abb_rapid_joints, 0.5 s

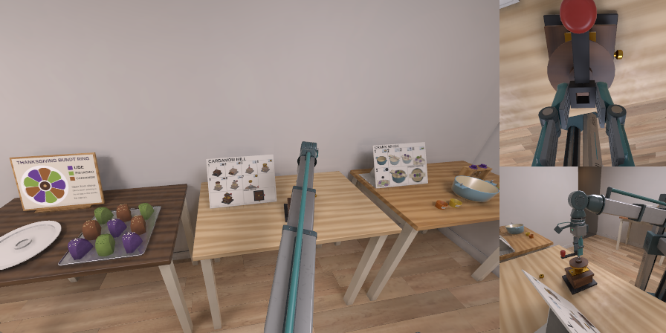R joints 62 100 155 183 0 -101 -13, 420 -691 1040, 0 0 -100, -76 -65 0, 28. Torso joints 636. Base. Camera 19 106 1651, 62 -61 -49, -70 -71 0
MoveAbsJ [61.8,100.3,154.9,182.7,0.0,-100.5,-12.6], vmax, fine, tool0;
g_MoveTo 27.6;
Set_torso [635.7];
Set_base [0.0,0.0,0.0];

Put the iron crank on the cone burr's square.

MoveAbsJ [61.0,100.0,146.0,173.7,-2.0,-96.7,-11.7], vmax, fine, tool0;
g_MoveTo 0.0;
Set_base [0.1,0.1,0.0];
